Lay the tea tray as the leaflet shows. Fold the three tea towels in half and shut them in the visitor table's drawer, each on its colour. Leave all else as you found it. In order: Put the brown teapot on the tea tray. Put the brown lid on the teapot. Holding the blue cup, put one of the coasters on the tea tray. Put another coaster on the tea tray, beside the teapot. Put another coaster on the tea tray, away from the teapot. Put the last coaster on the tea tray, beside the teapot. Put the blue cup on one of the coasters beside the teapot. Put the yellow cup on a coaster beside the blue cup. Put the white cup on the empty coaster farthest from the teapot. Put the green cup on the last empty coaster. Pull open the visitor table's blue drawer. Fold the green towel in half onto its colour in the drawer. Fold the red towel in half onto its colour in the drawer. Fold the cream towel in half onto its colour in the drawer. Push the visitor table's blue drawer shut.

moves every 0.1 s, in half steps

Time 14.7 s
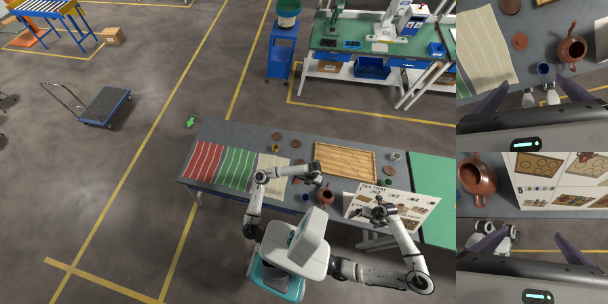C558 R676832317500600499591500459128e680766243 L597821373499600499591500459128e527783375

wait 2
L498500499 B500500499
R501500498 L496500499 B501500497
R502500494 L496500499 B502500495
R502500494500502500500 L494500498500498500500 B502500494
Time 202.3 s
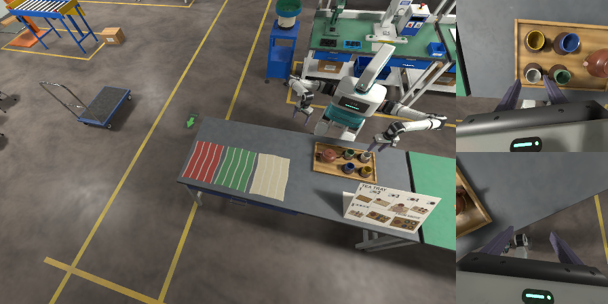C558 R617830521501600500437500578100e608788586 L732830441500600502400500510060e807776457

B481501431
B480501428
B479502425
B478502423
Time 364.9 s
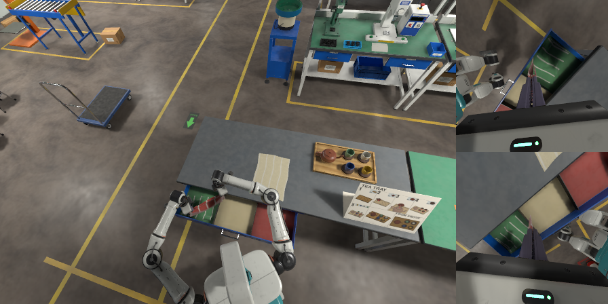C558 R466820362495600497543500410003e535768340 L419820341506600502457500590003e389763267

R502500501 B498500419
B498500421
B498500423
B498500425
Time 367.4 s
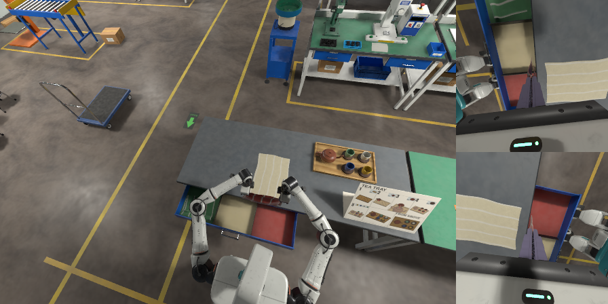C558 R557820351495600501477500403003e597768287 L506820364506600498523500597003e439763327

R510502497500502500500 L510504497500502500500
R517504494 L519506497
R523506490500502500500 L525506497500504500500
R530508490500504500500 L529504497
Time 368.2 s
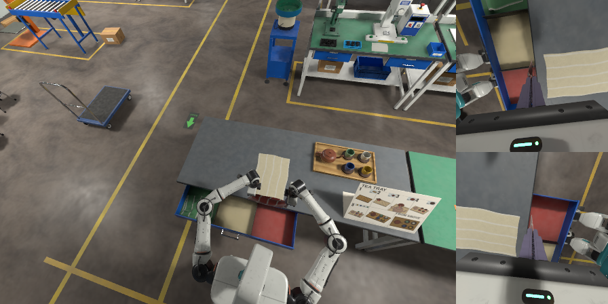C558 R567822348494600502473500404003e606770282 L517822362506600498528500596003e449765327

R532508485500506500500 L532510496
R531510487 L532510496500504500500
R530514488500504500500 L533508494
R528514490 L531510493500504500500
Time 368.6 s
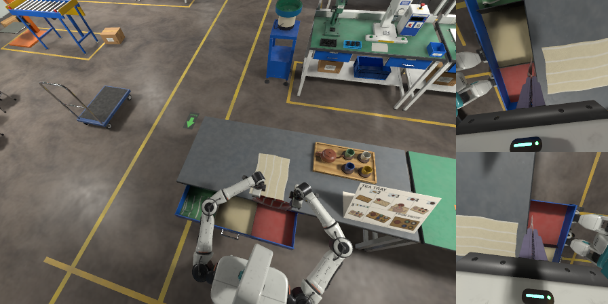C558 R574825345494600502469500405003e612772278 L524824361506600498531500595003e455766327

R525514491500502500500 L526514493
R525514493500502500500 L523516496500502500500
R522514494498504499500 L522518498500502500500
R522516494 L522518498500502500500
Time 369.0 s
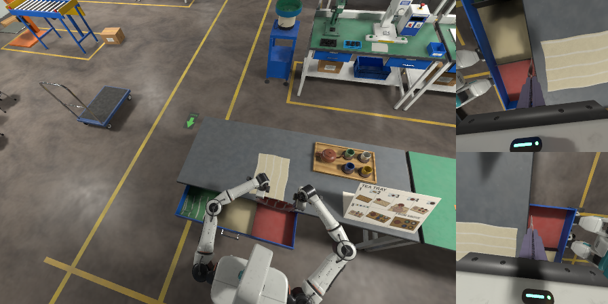C558 R579828343494600502468500405003e615774275 L530828360506600498533500595003e460768327

R520516493500502500500 L522518498500502500500
R518518492 L521518496
R518520492500502500500 L517520496500502500500
R515522495 L513520499
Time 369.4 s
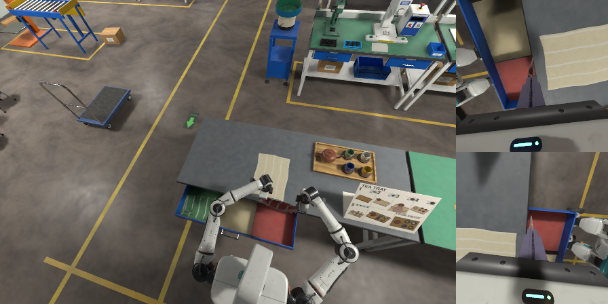C558 R584832341494600502466500406003e618776273 L534832359506600497534500594003e464770327

R512524498 L508522501
R504524501 L504524501
R501522503 L499526502
R501524503 L499524502
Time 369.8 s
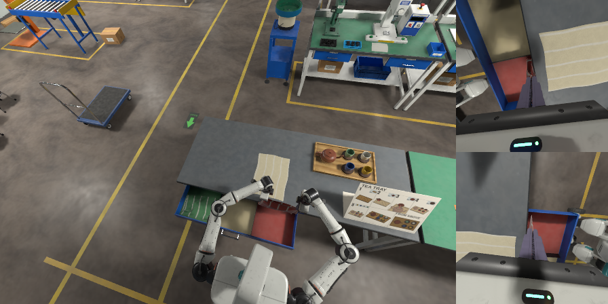C558 R585837341494600502466500406003e619778272 L535837359506600498534500594003e465773327

R502526501 L500524500
R502526501 L500524500
R499524502 L501524503
R500522500 L501522503
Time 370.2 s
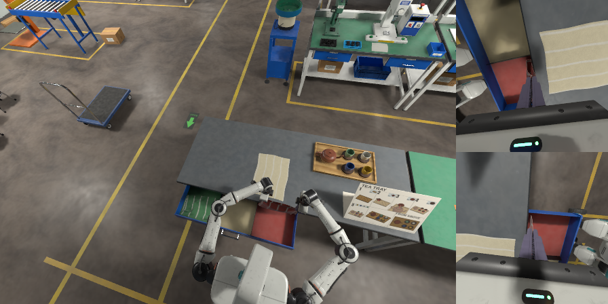C558 R585843342494600502466500406003e620781273 L536843360506600497534500594003e465776328

R500522500 L501520503502502501500
R500518500 L499520502
R502516501 L500518500500500500500
R502516501 L500516500
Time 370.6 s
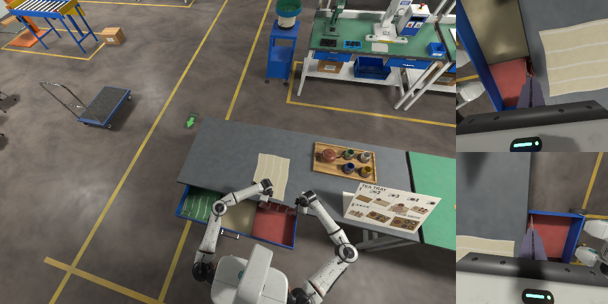C558 R585847342494600502466500406003e620783273 L536847360506600498534500594003e465778328

R502514501 L500514500
R500510500 L500510500
R499506502 L500506500
hold
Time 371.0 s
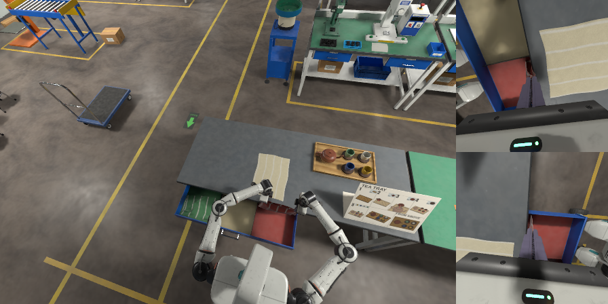C558 R585850342494600502466500406003e620784273 L536850360506600498534500594003e465779328

R500502500
hold
hold
hold
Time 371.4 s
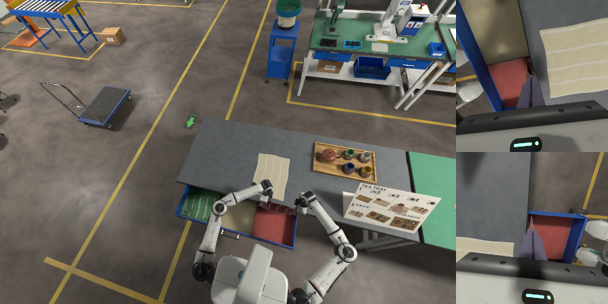C558 R585850342494600502466500406003e620784273 L536850360506600498534500594003e465779328

hold
hold
hold
R502500501 L500502500
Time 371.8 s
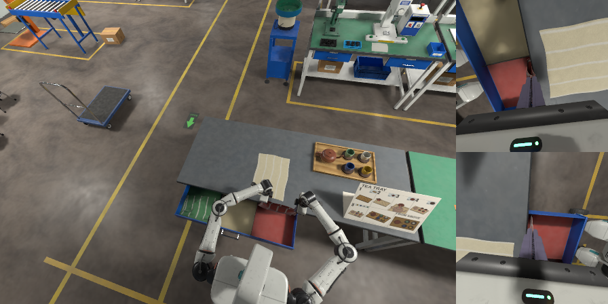C558 R585850342494600502466500406003e620784273 L536850360506600498534500594003e465779328

R502504501e501496496 L500506500
R503510499e501496498 L501512498
R501512496 L501516498
R500516496 L501516496
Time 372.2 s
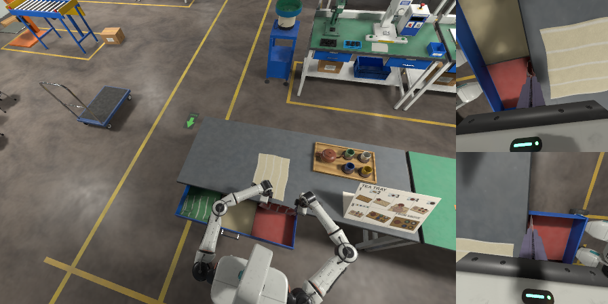C558 R585852342494600502466500406003e620784272 L536852360506600498534500594003e465780329

R500518494 L500514494
R499518491 L499514493
R497518486 L497516490
R495518485 L494518487
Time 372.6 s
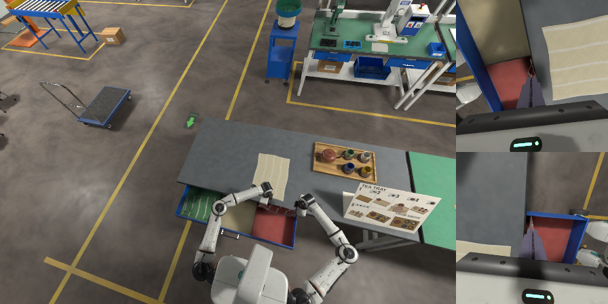C558 R585856340494600502466500406003e621785271 L536855358506600498534500594003e464781329

R495518485 L493518484
R494518483 L494518483e490498503
R492518482 L492520482
R492518482 L492520482
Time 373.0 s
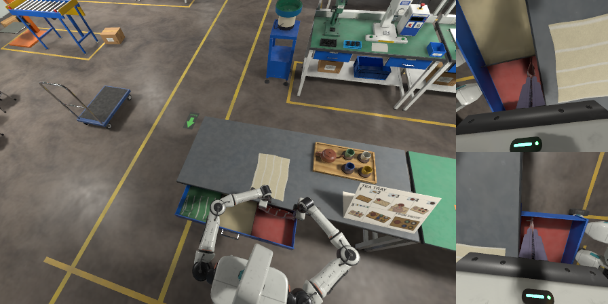C558 R584860336494600502466500406003e623787269 L535860354506600498534500594003e462781330

R495520481 L492522482
R495522481 L492520482
R492522482 L492520482
R492520482 L492520482
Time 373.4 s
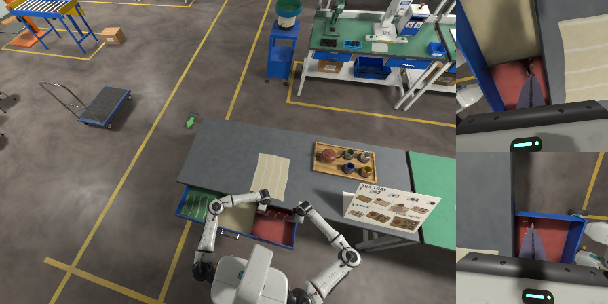C558 R582865332494600502466500406003e625789267 L533864350506600498534500594003e459783331

R495520481 L493522480
R495520481 L493520480
R492520482 L492520482
R492520482 L492520482
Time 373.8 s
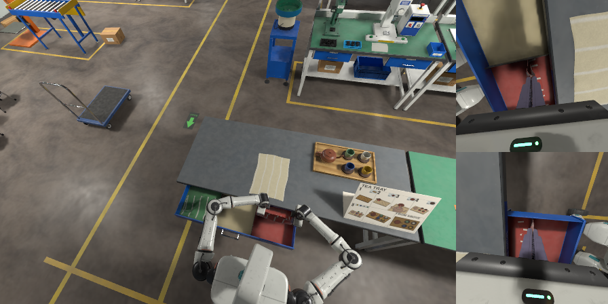C558 R580869328494600502466500406003e626790265 L531869346506600498534500594003e457784331

R495518481 L493520480
R493520480 L493520480
R493520480 L493518480
R495518481 L494518483
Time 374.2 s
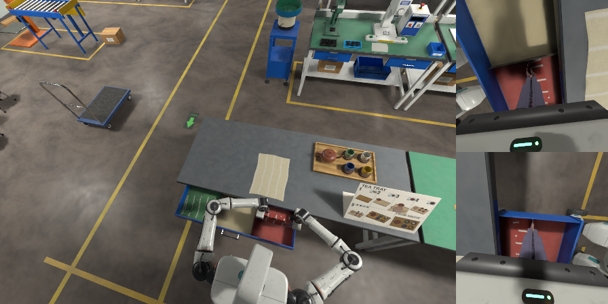C558 R579873323494600502466500406003e627792263 L530873341506600498534500594003e455785331

R495514481 L493516484
R496512488 L494514487
R498508495 L497510492
R499504497
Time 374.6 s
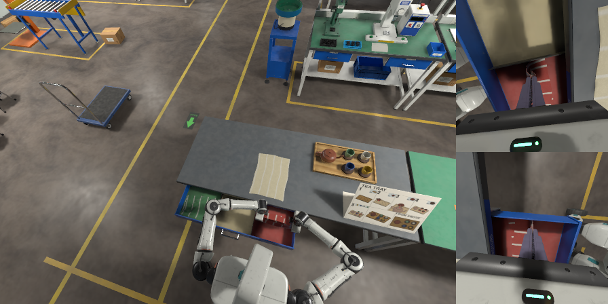C558 R578876321494600502466500406003e628793262 L529876339506600498534500594003e455786332

hold
hold
hold
R499504497 L499502497
R498508495 L498506495
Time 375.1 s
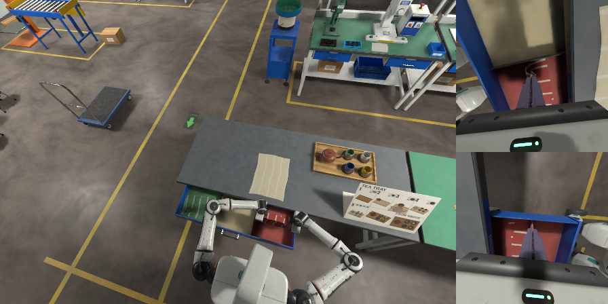C558 R578877320494600502466500406003e628794262 L529877338506600498534500594003e454787332

R497512492 L497510492
R496514488 L494514487
R493516484 L492518482
R494516483 L493520480
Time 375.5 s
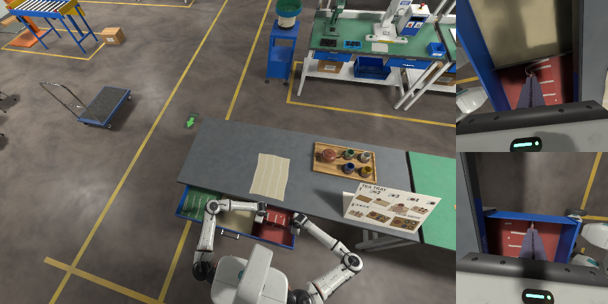C558 R577880318494600502466500406003e628795261 L528880335506600498534500594003e454788332

R495518481 L494518483
R495518481 L493516484
R494516483 L493518484
R493516484 L493518484
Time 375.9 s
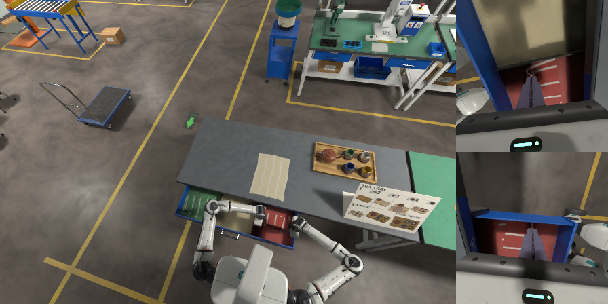C558 R576883314494600502466500406003e629797260 L526884332506600498534500594003e453789332

R494518487e500500500 L495516485
R495518485 L495516485
R495516485 L495516485
R497518486 L495514485
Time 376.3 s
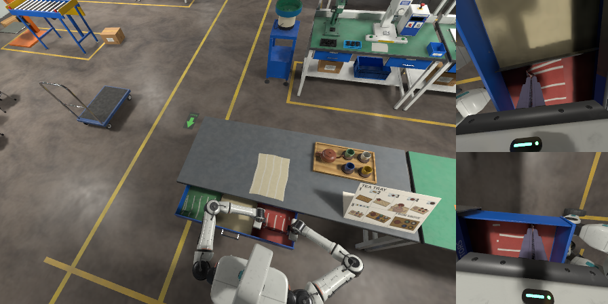C558 R574887310494600502466500406003e629797259 L525888328506600498534500594003e453791332

R495516485 L494514487
R493512484 L493514486e500502500
R493510486 L494514487e500500500
R494512487 L496512488e504504500
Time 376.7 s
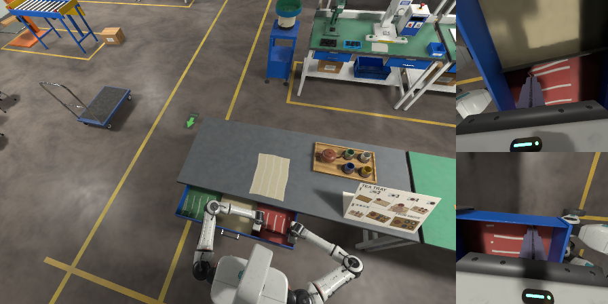C558 R573890307494600502466500406003e630799258 L524891325506600498534500594003e453791332

R496512488 L495512485e500502500
R499510487 L495512485
R498510488 L496510488
R496510490 L494510487
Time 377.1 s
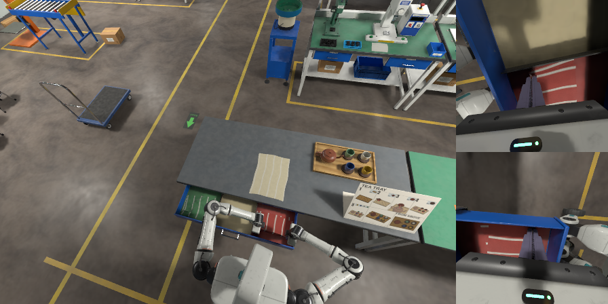C558 R572893304494600502466500406003e630800257 L523893322506600498534500594003e453792332

R496508490 L494508489
R497506490 L493508491
R498506488 L495506491
R498506488 L497504492
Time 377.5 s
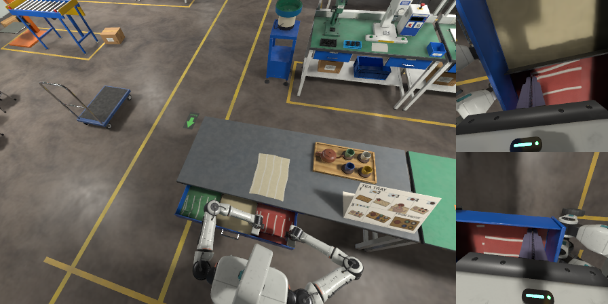C558 R571894302494600502466500406003e630801257 L522895320506600498534500594003e453793332

R499506493 L500504496
L501502496
hold
R500500500 L500500500
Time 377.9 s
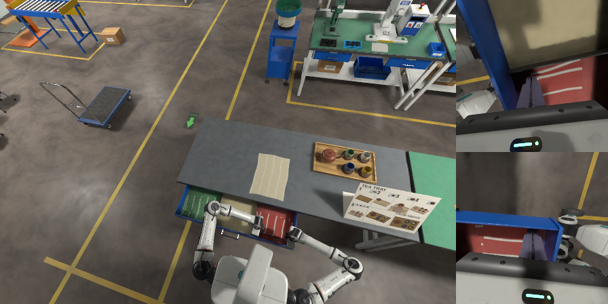C558 R571895301494600502466500406003e630801256 L522895319506600498534500594003e453793332

hold
hold
R500500500500500500517 L500500500500500500517
hold
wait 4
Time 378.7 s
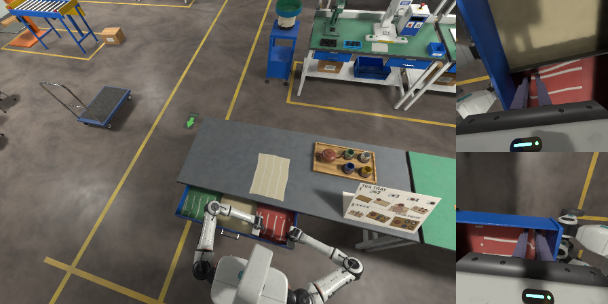C558 R571895301494600502466500406020e630801256 L522895319506600498534500594020e453793332

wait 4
R500498500 L500496500
R498494499 L498492499
R498486499 L499488497
R499482497500500500504 L500486496
